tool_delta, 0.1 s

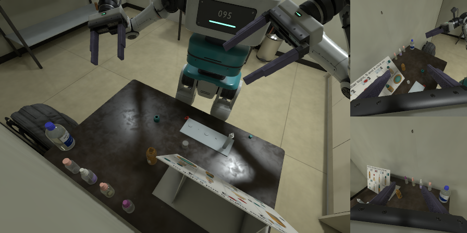R -209 339 498, 8 44 -89, -95 30 6, 90. L 185 256 394, -75 65 -12, -22 -7 97, 128. Base. Camera 695, 5 79 61, 100 -6 0

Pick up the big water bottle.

R477551527495506495500 L500500500 B500500500
